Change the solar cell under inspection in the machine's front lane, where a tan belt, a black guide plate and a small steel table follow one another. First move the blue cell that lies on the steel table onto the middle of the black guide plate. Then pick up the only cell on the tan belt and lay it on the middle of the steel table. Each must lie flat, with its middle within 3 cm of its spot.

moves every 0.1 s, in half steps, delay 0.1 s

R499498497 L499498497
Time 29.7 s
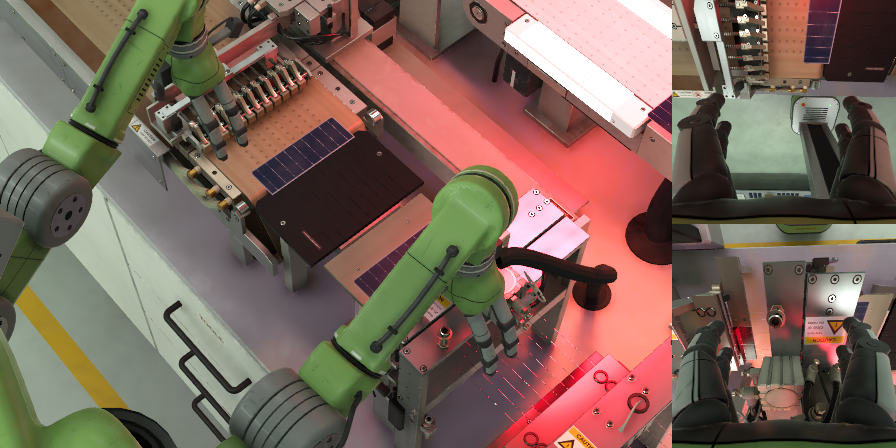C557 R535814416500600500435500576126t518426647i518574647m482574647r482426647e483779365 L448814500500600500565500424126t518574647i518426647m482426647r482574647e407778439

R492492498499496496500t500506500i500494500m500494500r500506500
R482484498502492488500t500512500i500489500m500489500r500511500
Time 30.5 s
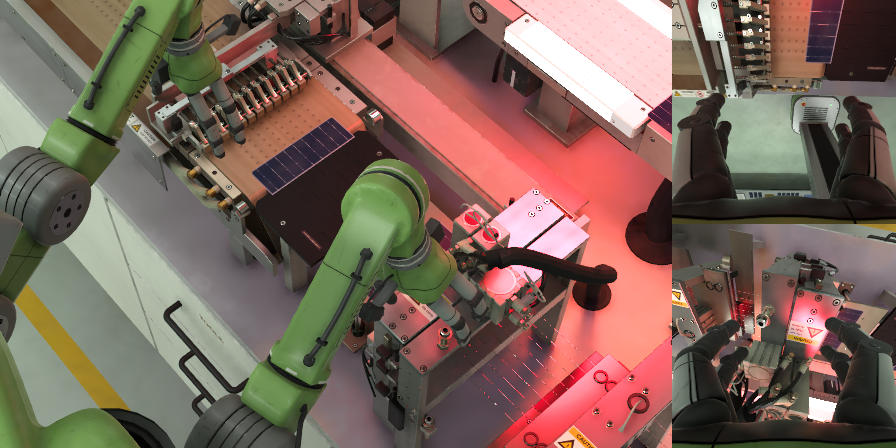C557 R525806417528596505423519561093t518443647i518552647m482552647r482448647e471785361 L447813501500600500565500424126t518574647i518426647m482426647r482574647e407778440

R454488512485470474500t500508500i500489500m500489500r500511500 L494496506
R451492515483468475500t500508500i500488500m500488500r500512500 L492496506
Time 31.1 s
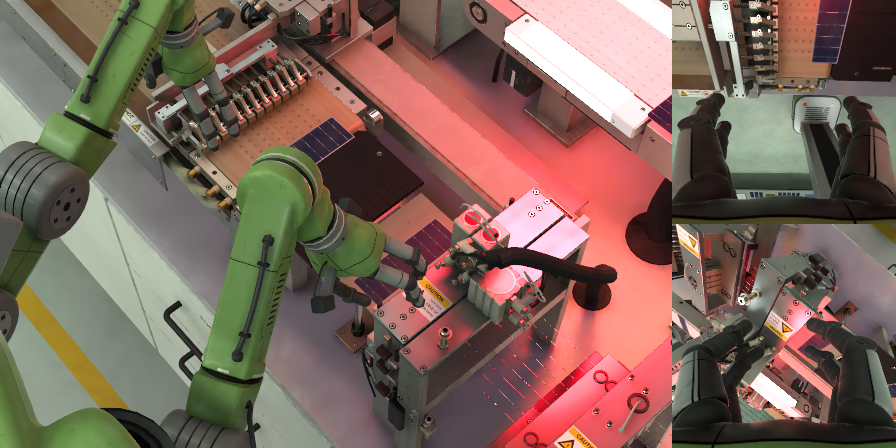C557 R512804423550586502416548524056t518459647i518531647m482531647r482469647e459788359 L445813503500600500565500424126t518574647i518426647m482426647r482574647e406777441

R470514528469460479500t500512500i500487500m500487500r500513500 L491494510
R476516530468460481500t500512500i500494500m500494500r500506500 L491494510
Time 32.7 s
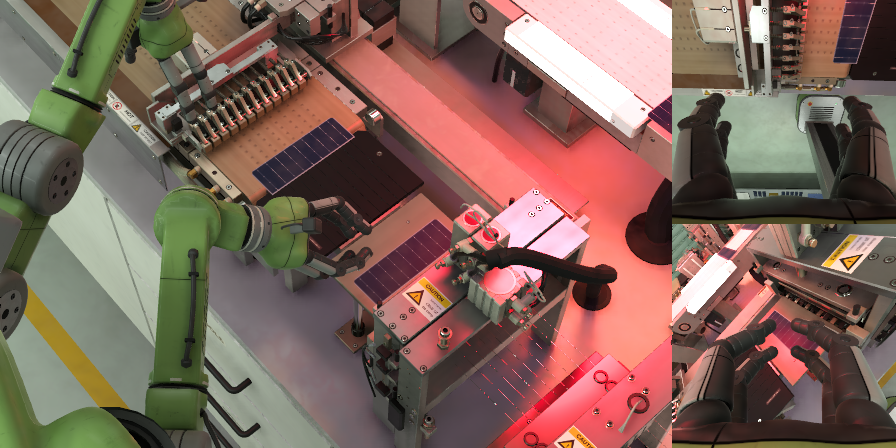C557 R503822449581555523502536407015t518484647i518516647m482516647r482484647e449798359 L437810513500600500565500424126t518574647i518426647m482426647r482574647e405774448

R509536511475452481500 L492494504
R511534510475454481500 L494494504
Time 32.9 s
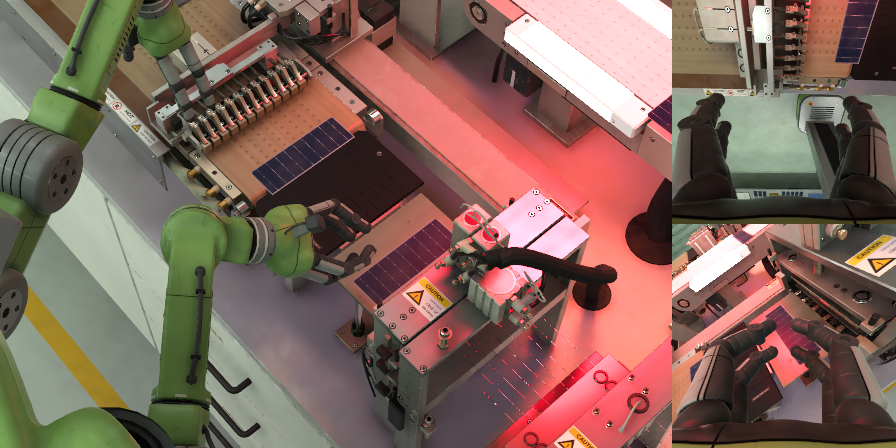C557 R504826452579552533524523406015t518484647i518516647m482516647r482484647e449801354 L436809514500600500565500424126t518574647i518426647m482426647r482574647e405774448

R513534506478458484500 L495496503
R515530505480462485500 L496498501
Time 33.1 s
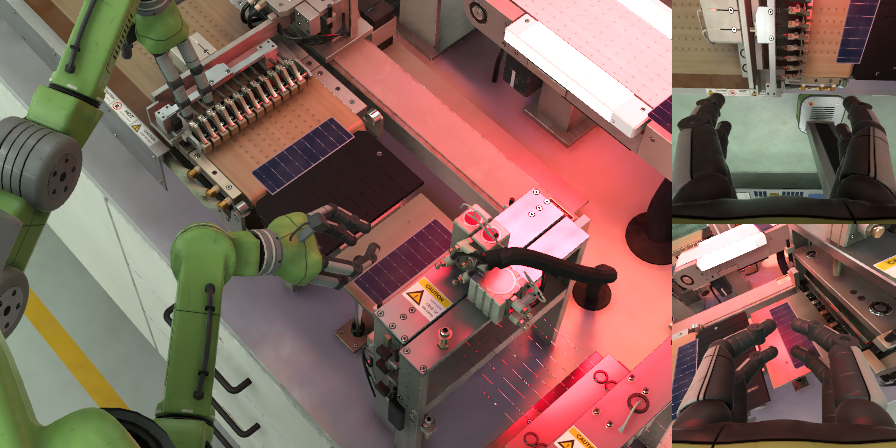C557 R504829453577551539536515408015t518484647i518516647m482516647r482484647e450802352 L435809514500600500565500424126t518574647i518426647m482426647r482574647e404774449

R514528502483466486500
R510522501487470489500 L498496499
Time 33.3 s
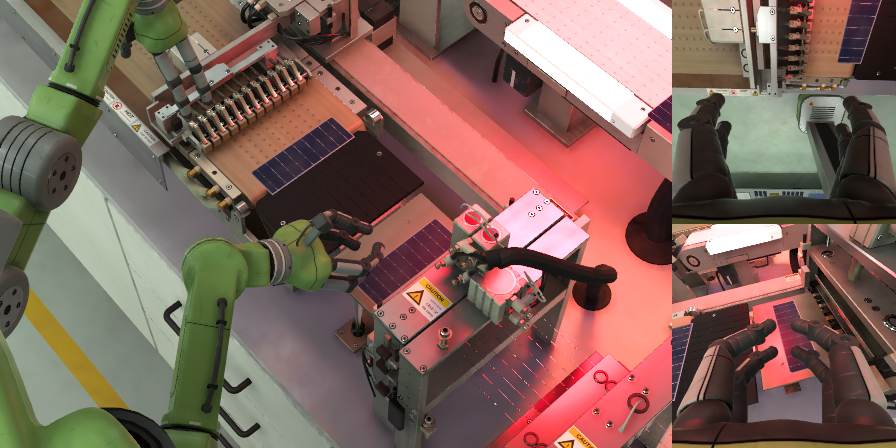C557 R506832454574550545549506413015t518484647i518516647m482516647r482484647e450803349 L435809515500600500565500424126t518574647i518426647m482426647r482574647e404774449

R506514500492478493500
L499498497
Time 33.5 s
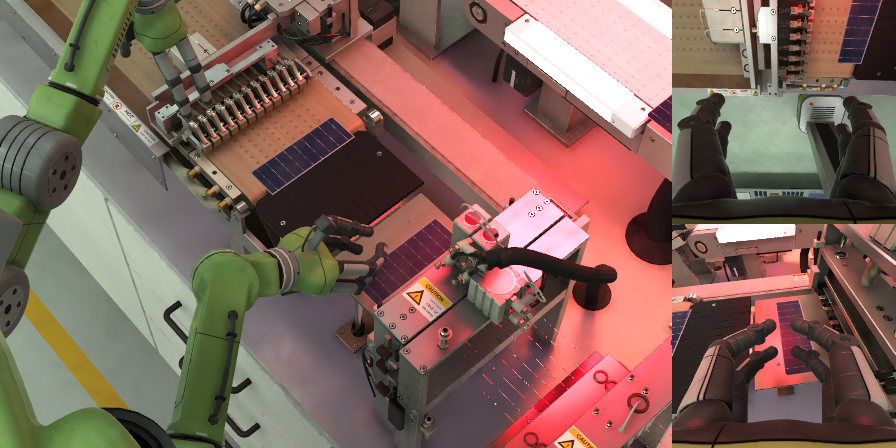C557 R507835454571550550557501418015t518484647i518516647m482516647r482484647e450804347 L435809515500600500565500424126t518574647i518426647m482426647r482574647e404773449

R499500496500498500500
R499498496
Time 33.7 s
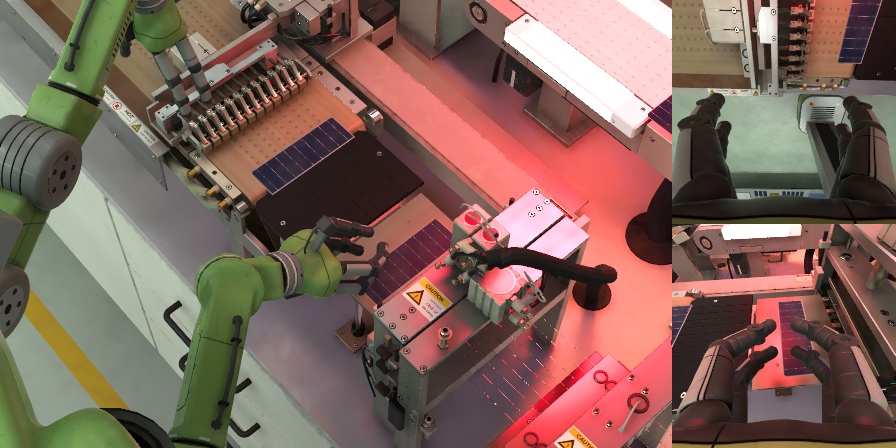C557 R507835454570549551559500419015t518484647i518516647m482516647r482484647e451804346 L435809515500600500565500424126t518574647i518426647m482426647r482574647e404773449

hold
hold
hold
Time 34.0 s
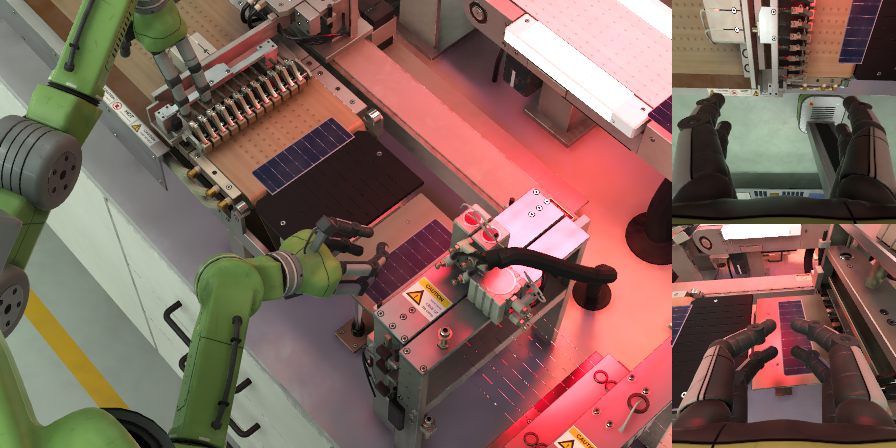C557 R507835454570550551559500419015t518484647i518516647m482516647r482484647e450804346 L435809515500600500565500424126t518574647i518426647m482426647r482574647e404774449

R500498494 L500496494
hold
L500496494
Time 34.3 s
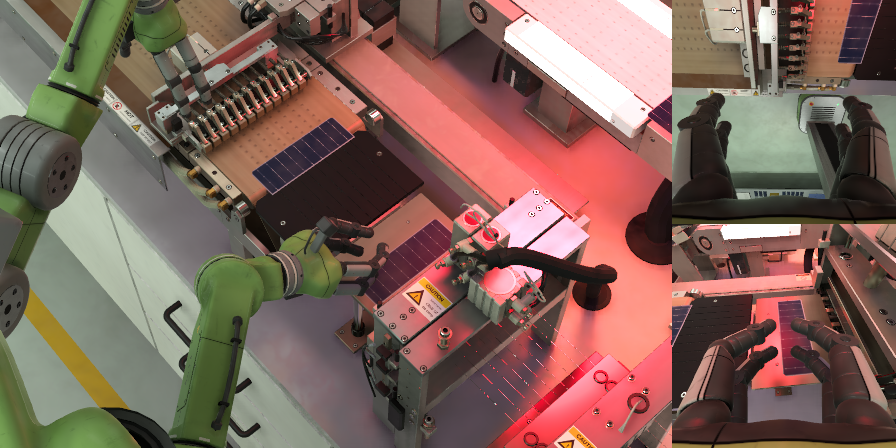C557 R507835454570550551559500419015t518484647i518516647m482516647r482484647e450804346 L435809515500600500565500424126t518574647i518426647m482426647r482574647e404773449

hold
hold
R509506499507498492500
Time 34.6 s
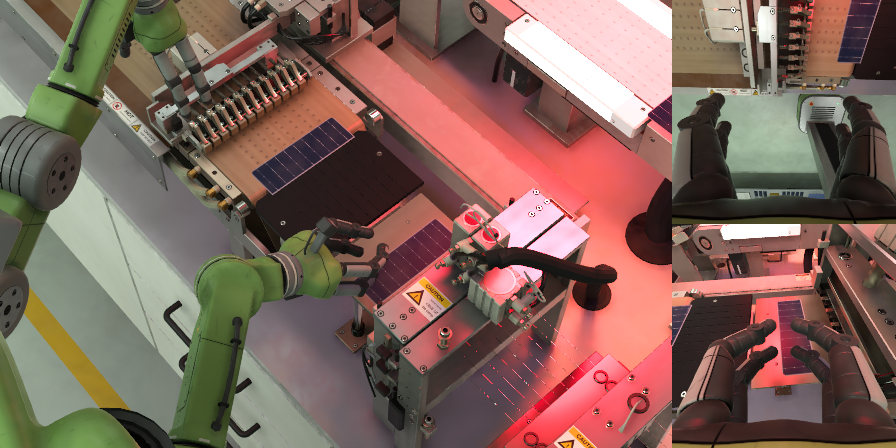C557 R507835454570550551559500419015t518484647i518516647m482516647r482484647e450804345 L435809514500600500565500424126t518574647i518426647m482426647r482574647e404773449

R520514498514498482500
R533524496522496471500
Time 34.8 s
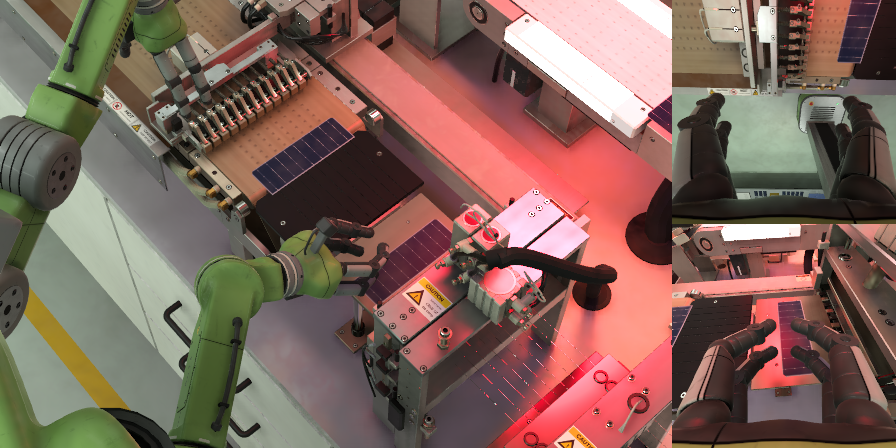C557 R508835454571548552559500419015t518484647i518516647m482516647r482484647e450805345 L435809515500600500565500424126t518574647i518426647m482426647r482574647e404773449

R537530497526494466500
R532536498525494468500
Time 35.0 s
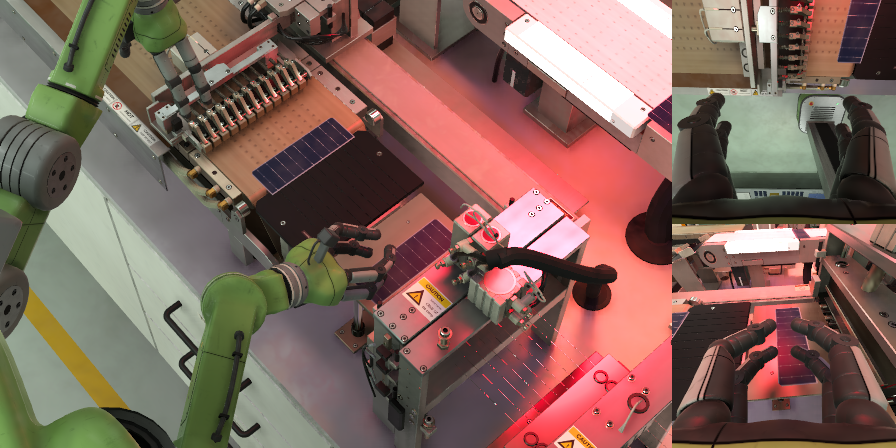C557 R511837454574537556560500420015t518484647i518516647m482516647r482484647e450809343 L435809515500600500565500424126t518574647i518426647m482426647r482574647e404773449

R523534499519496475500
R511530497511496485500
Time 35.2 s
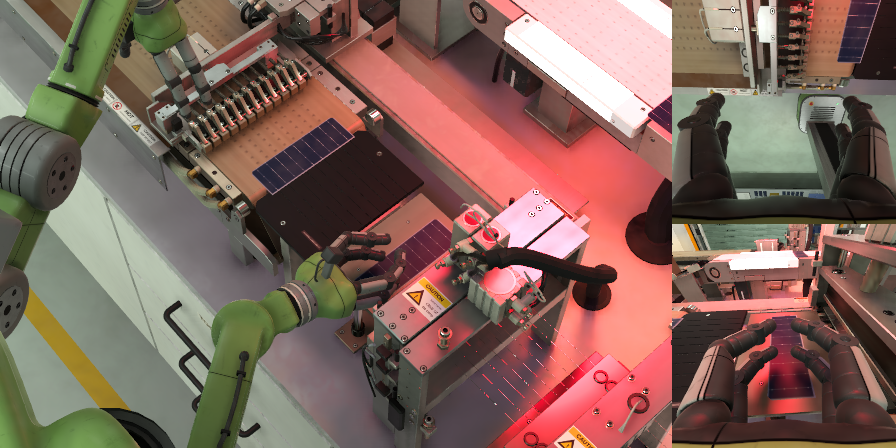C557 R515841454577523560562500421015t518484647i518516647m482516647r482484647e451814342 L435809514500600500565500424126t518574647i518426647m482426647r482574647e404773449

R501522496
R492512493
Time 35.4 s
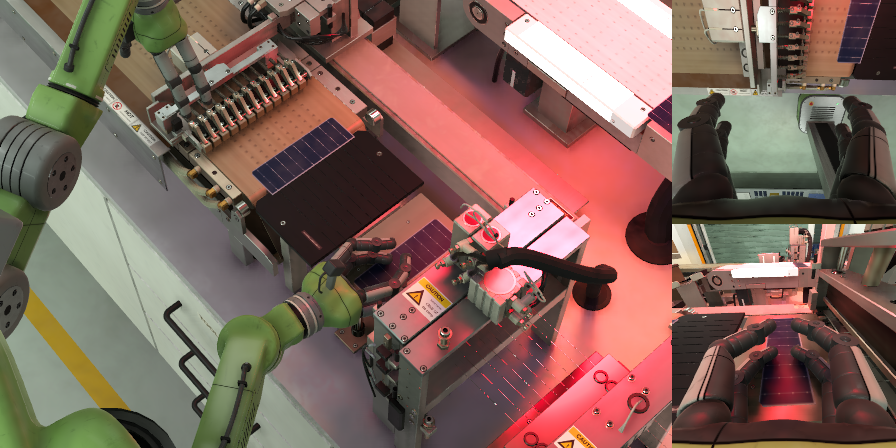C557 R516844455577516562563500422015t518484647i518516647m482516647r482484647e451818342 L435809515500600500565500424126t518574647i518426647m482426647r482574647e404773449

R484506491
R474504483
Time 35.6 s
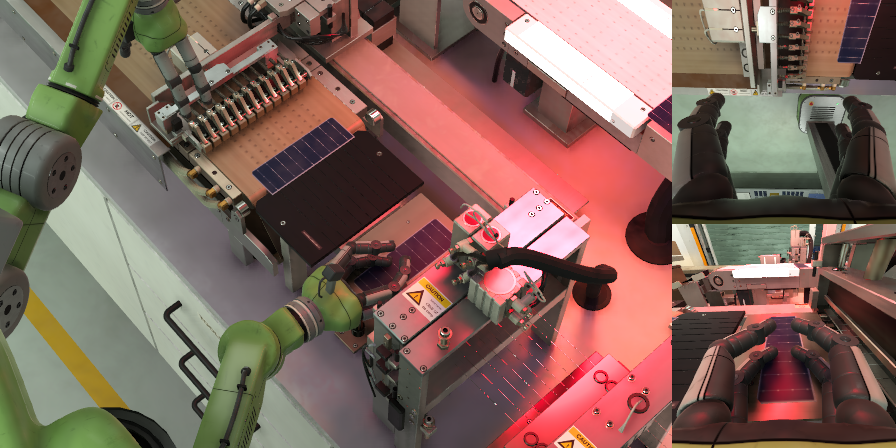C557 R516845455577515562563500422015t518484647i518516647m482516647r482485647e451818342 L435809515500600500565500424126t518574647i518426647m482426647r482574647e404773449

R466504481
R463504479r500499500
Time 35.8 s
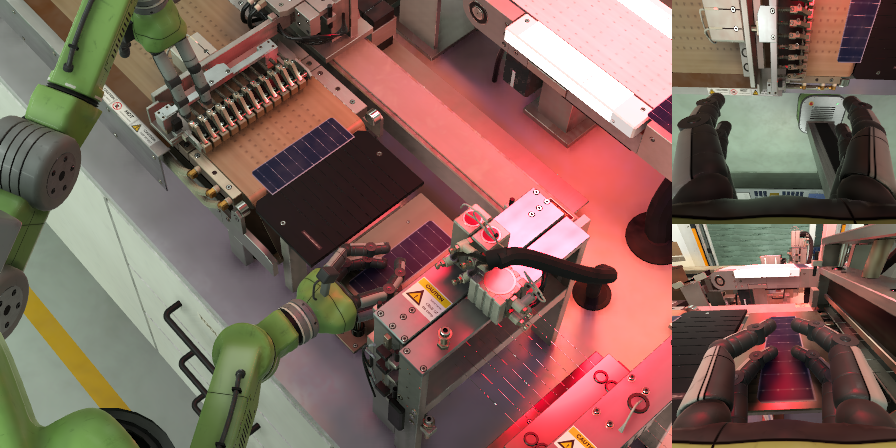C557 R513845453577515562563500422015t518484647i518516647m482516647r482484647e450818340 L435809514500600500565500424126t518574647i518426647m482426647r482574647e404773449

R463504479
R470504482
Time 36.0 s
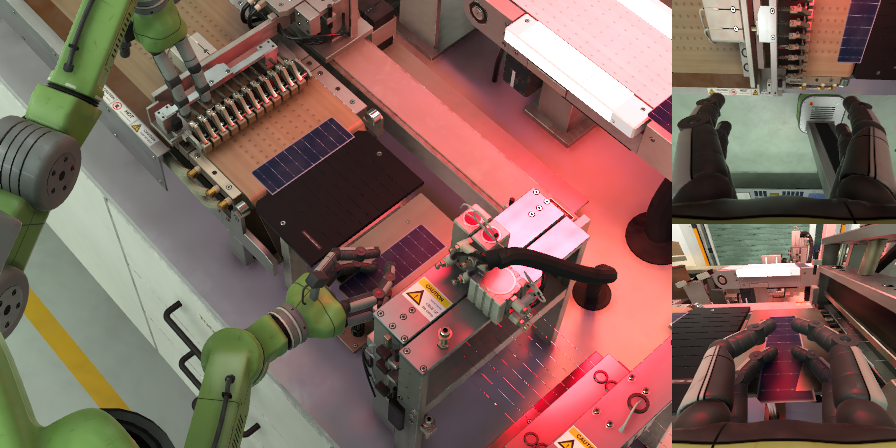C557 R510845452577515562563500422015t518484647i518516647m482516647r482484647e449818338 L435809514500600500565500424126t518574647i518426647m482426647r482574647e404773449

R477504486
R489504490m500500499
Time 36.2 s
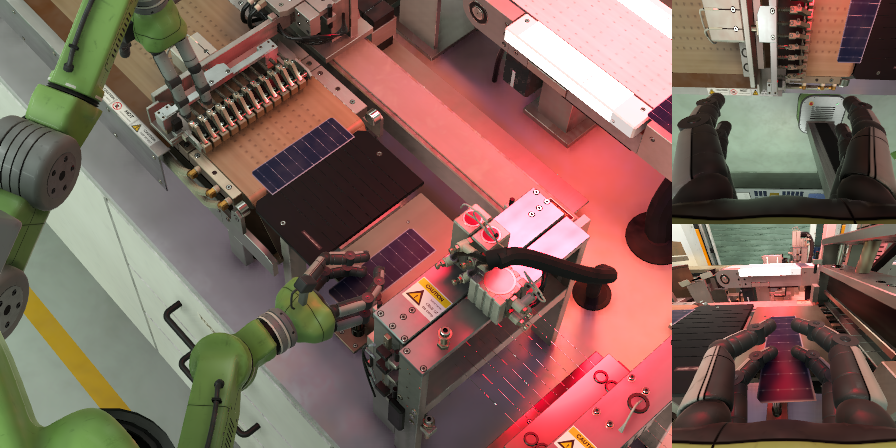C557 R506845450577515562563500422015t518484647i518516647m482516647r482484647e449818336 L435809514500600500565500424126t518574647i518426647m482426647r482574647e404773449

hold
hold
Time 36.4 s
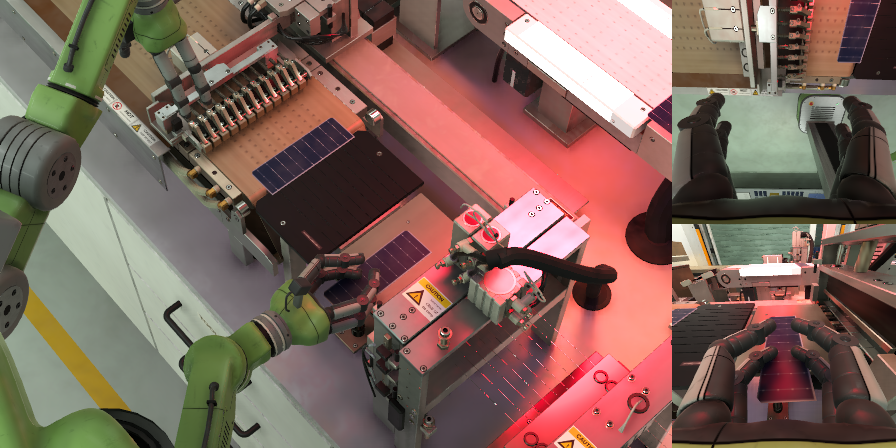C557 R505845450577515562563500422015t518484647i518516647m482516647r482484647e449818336 L435809514500600500565500424126t518574647i518426647m482426647r482574647e404773449

R496492494m500501500
R492480491501502503500
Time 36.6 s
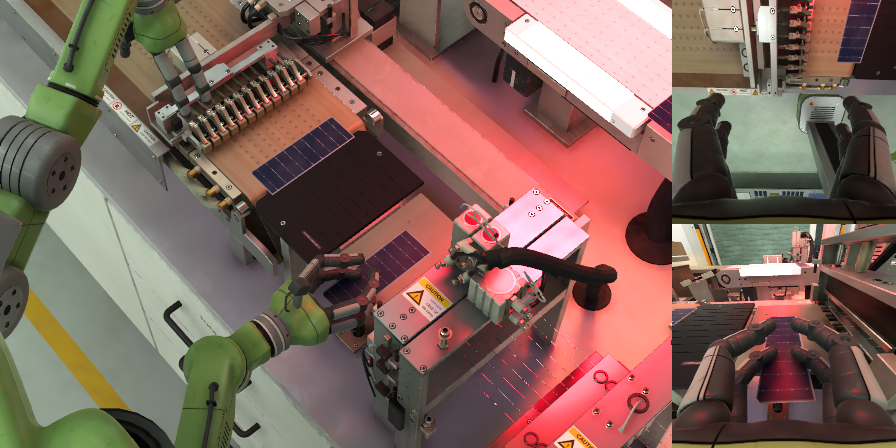C557 R505845450577515562563500422015t518484647i518516647m482516646r482484647e449818336 L435809514500600500565500424126t518574647i518426647m482426647r482574647e404773449

R484476484511502510500
R473480479525502519500
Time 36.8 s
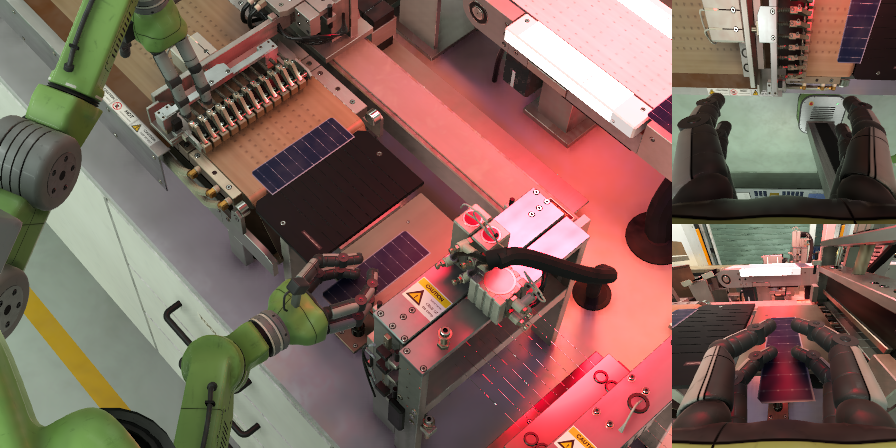C557 R504842449577515562562502422015t518484647i518516647m482516646r482484647e448818334 L435809515500600500565500424126t518574647i518426647m482426647r482574647e404773449

R461488471542504533500
R454490466557506544500m500500501
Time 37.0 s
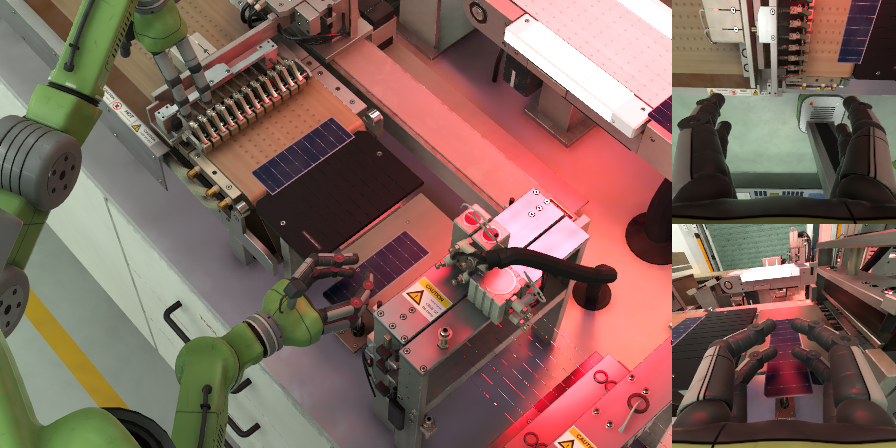C557 R502841447576515563562511422015t518484647i518516647m482516646r482484647e448818332 L435809515500600500565500424126t518574647i518426647m482426647r482574647e404773449

R458494467564506548500
R466498470565506551500
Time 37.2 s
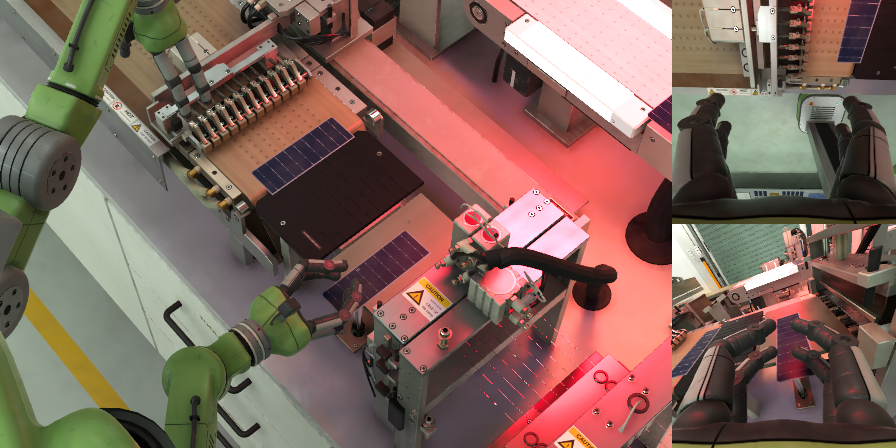C557 R497840444575514564557535425015t518484647i518516647m482517646r482484647e448819327 L435809514500600500565500424126t518574647i518426647m482426647r482574647e404773449

R475508475567506551500
R484518478570504550500
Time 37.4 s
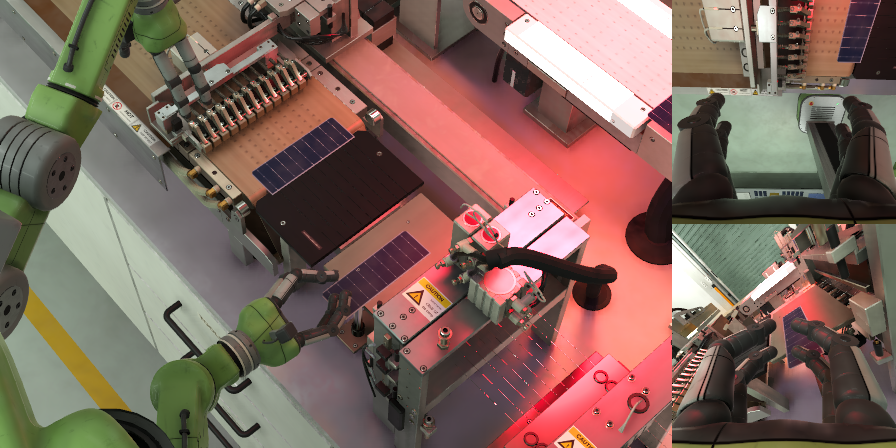C557 R493840441574513566547561436015t518484647i518516647m482517647r482484647e448820323 L435809514500600500565500424126t518574647i518426647m482426647r482574647e404773449

R492530480572502551500
R494538481570500550500
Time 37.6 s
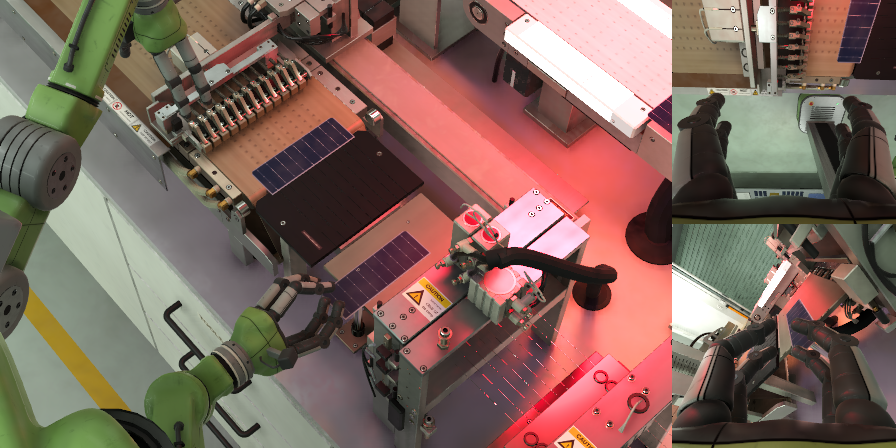C557 R491842438573508568529586458015t518484647i518516647m482516647r482484647e449823320 L435809514500600500565500424126t518574647i518426647m482426647r482574647e404773449

R497538482560500543500
R498534487546498532500
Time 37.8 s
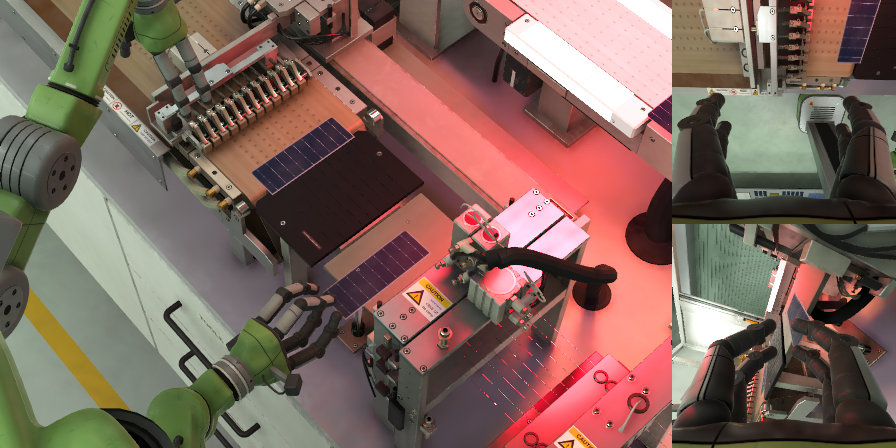C557 R491845437572505569517595475015t518484647i518516647m482516647r482484647e449824319 L435809514500600500565500424126t518574647i518426647m482426647r482574647e404773449

R505524497531498521500
R510516508518500510500
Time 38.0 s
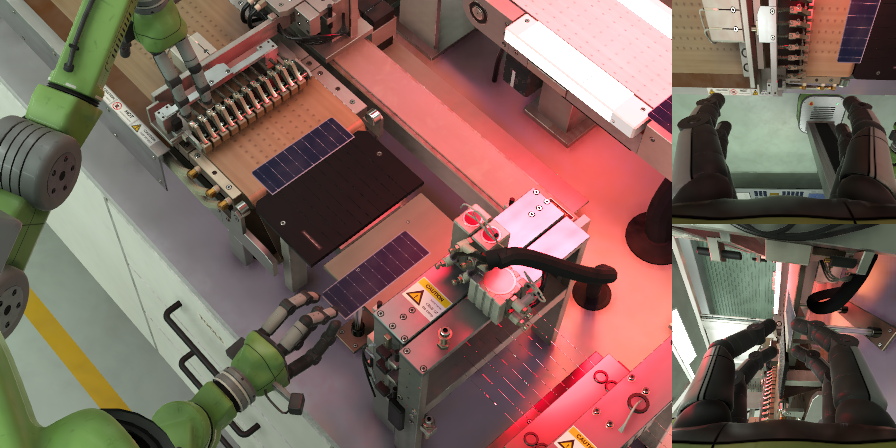C557 R491849436571502570505600492015t518484647i518516647m482516647r482484647e449826318 L435809514500600500565500424126t518574647i518426647m482426647r482574647e404773449

R520506517
R524502523
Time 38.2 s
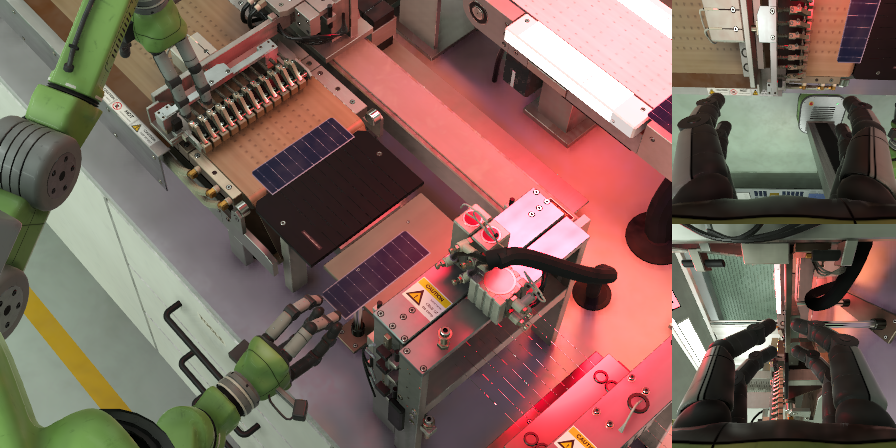C557 R492851437571500570501600500015t518484647i518516647m482516647r482484647e448827319 L435809514500600500565500424126t518574647i518426647m482426647r482574647e404773449

R524500523
R520498517
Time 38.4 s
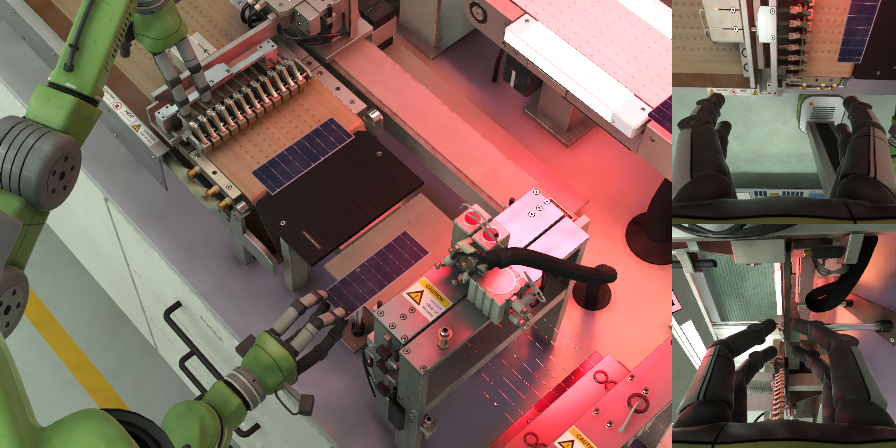C557 R494851439571499570501600500015t518484647i518516647m482516647r482484647e448828322 L435809514500600500565500424126t518574647i518426647m482426647r482574647e404773449

R512498508
hold
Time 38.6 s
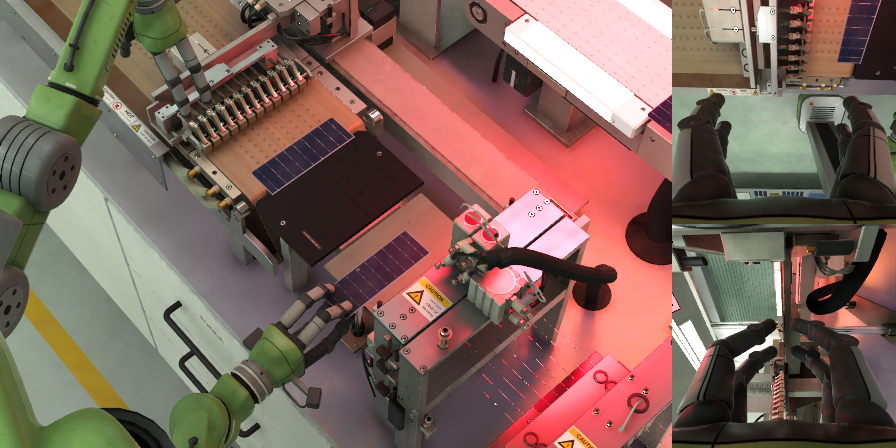C557 R496851442571499570501600500015t518484647i518516647m482516647r482484647e448828324 L435809515500600500565500424126t518574647i518426647m482426647r482574647e404773449

hold
hold
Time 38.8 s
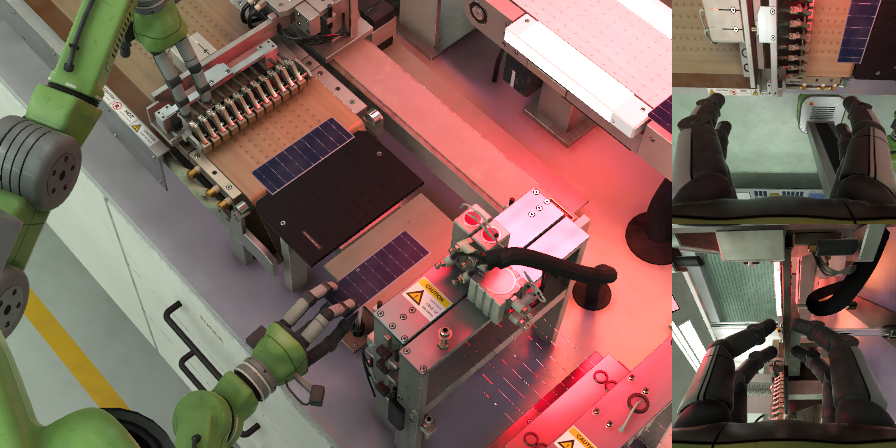C557 R497851442571500570501600500015t518484647i518516647m482516647r482484647e448828325 L435809514500600500565500424126t518574647i518426647m482426647r482574647e404773449

hold
R499498497
R498498499
hold
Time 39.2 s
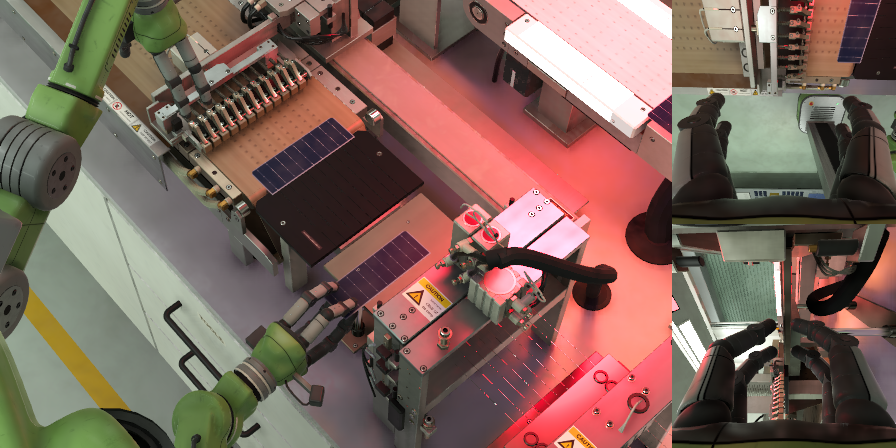C557 R497851442571500570501600500015t518484647i518516647m482516647r482484647e448828324 L435809514500600500565500424126t518574647i518426647m482426647r482574647e404773449

hold
R499498497
hold
Rt500503500i500497500m500496500r500503500
Rt500505500i500495500m500494500r500505500
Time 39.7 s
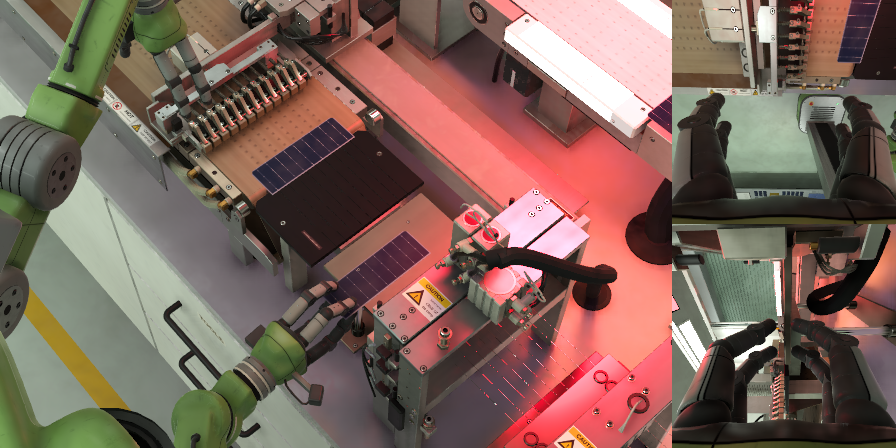C557 R497851442571500570501600500015t518484647i518516647m482516647r482484647e448828325 L435809514500600500565500424126t518574647i518426647m482426647r482574647e404773449

Rt500505500i500494500m500494500r500505500
Rt500505500i500494500m500494500r500505500
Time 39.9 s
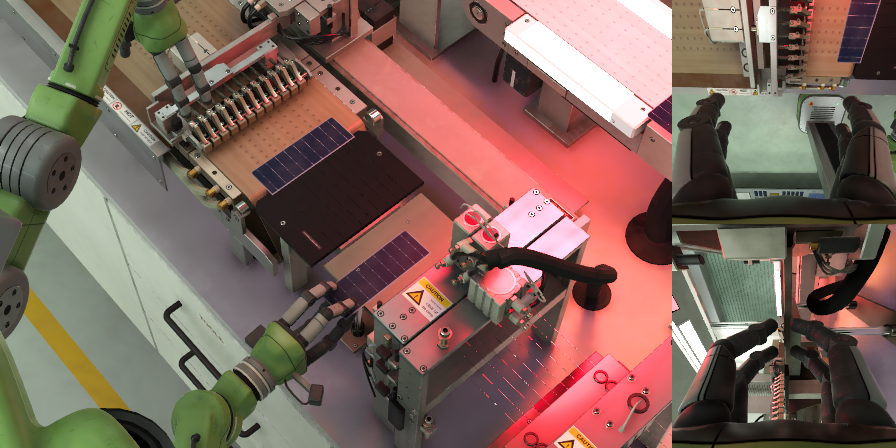C557 R497851442571500570501600500010t518487647i518514647m482514647r482486647e448828325 L435809514500600500565500424126t518574647i518426647m482426647r482574647e404773449

Rt500505500i500494500m500494500r500505500
Rt500505500i500494500m500494500r500505500
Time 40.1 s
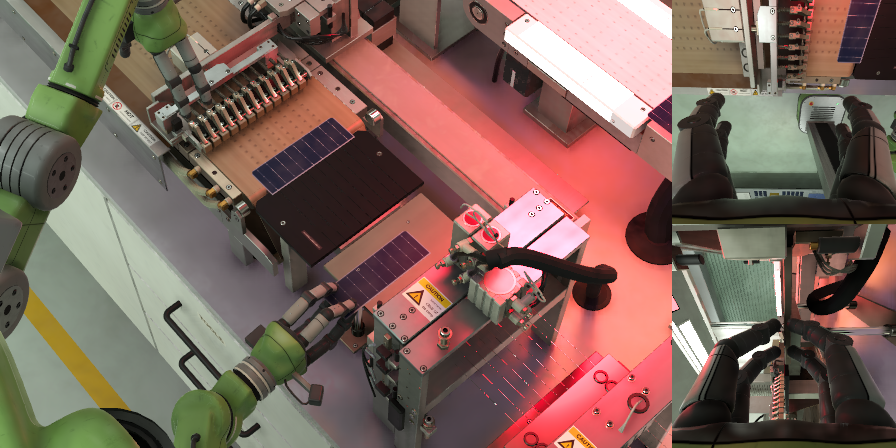C557 R497851442571500570501600500004t518490647i518510647m482510647r482489647e448828325 L435809515500600500565500424126t518574647i518426647m482426647r482574647e404773449

Rt500504500r500506500
R499490497t500502498i500495497m500495497r500504498
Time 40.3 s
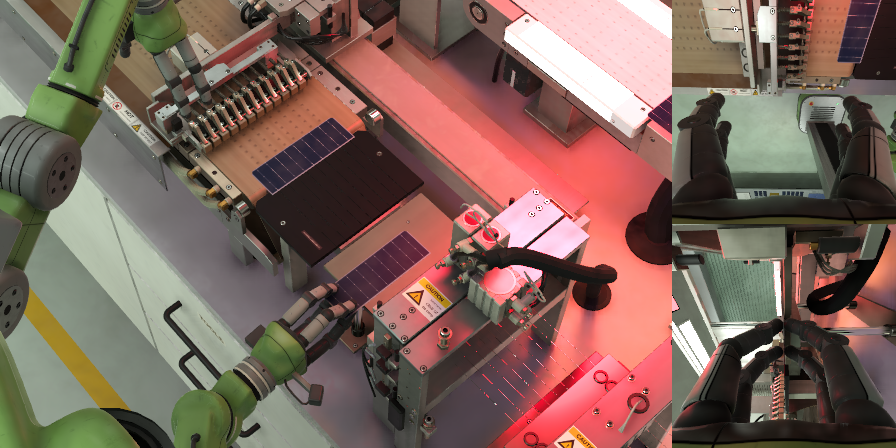C557 R497851442571500570501600500000t518493647i518507647m482507647r482491647e448828325 L435809514500600500565500424126t518574647i518426647m482426647r482574647e404773449

R499482497t500506497i500490495m500491495r500508496
R499476496t500509495i500486492m500486492r500512493
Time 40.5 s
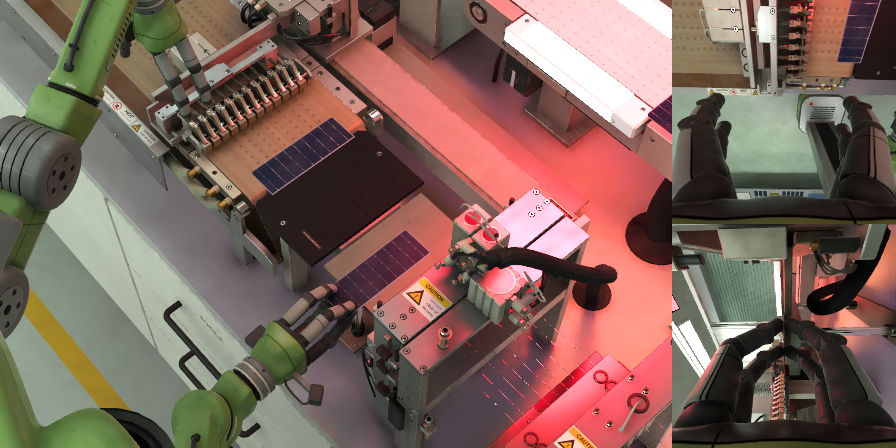C557 R497850442571500570500600500000t518493647i518506647m482506647r482493647e448828324 L435809515500600500565500424126t518574647i518426647m482426647r482574647e404773449

R497476497i500488494m500488494
R487476508
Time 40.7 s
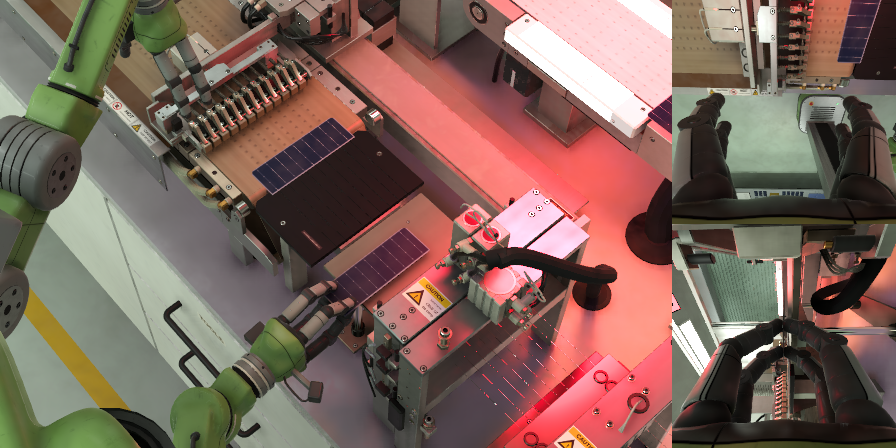C557 R497848442571500570500600500000t518494646i518506646m482505646r482493646e448828324 L435809515500600500565500424126t518574647i518426647m482426647r482574647e404773449

R479480520
R475486525
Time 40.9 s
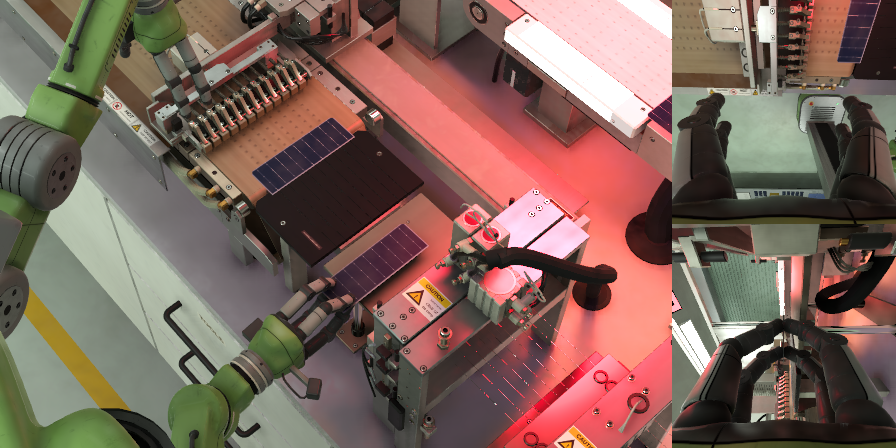C557 R495845443571500570500600500000t518494646i518505646m482505646r482494646e448827325 L435809514500600500565500424126t518574647i518426647m482426647r482574647e404773449

R475488525
R485494514
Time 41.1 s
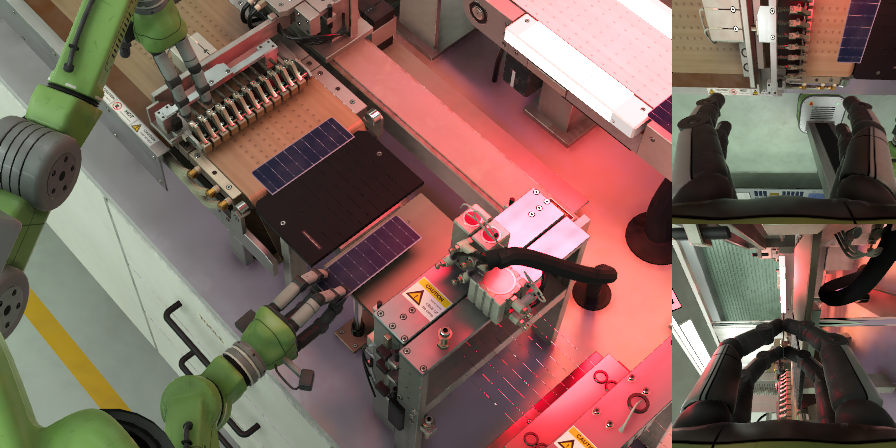C557 R493844446571500570500600500000t518494646i518505646m482505646r482494646e448827327 L435809514500600500565500424126t518574647i518426647m482426647r482574647e404773449

R492498504
hold
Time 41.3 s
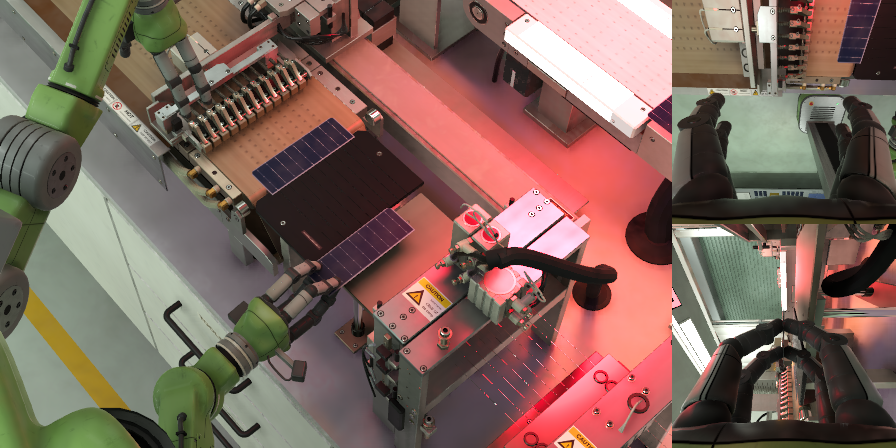C557 R491844448571499570501600500000t518494646i518505646m482505646r482494646e448827329 L435809515500600500565500424126t518574647i518426647m482426647r482574647e404773449

hold
R501498496
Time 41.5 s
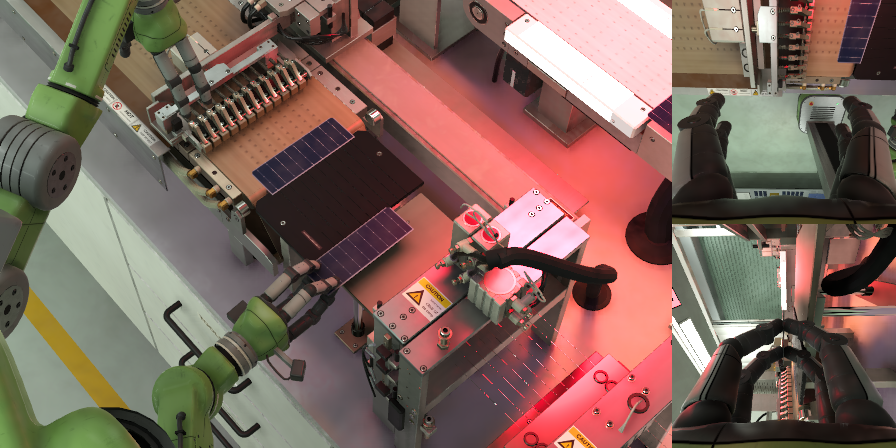C557 R491844448571500570501600500000t518494646i518505646m482505646r482494646e448827329 L435809515500600500565500424126t518574647i518426647m482426647r482574647e404773449

hold
R491500508
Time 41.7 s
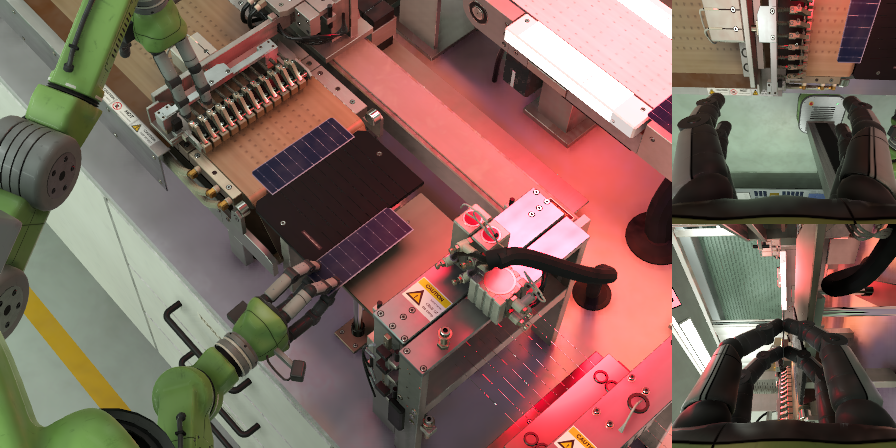C557 R491844448571500570501600500000t518494646i518505646m482505646r482494646e448827329 L435809514500600500565500424126t518574647i518426647m482426647r482574647e404773449

R474502523
R450504543
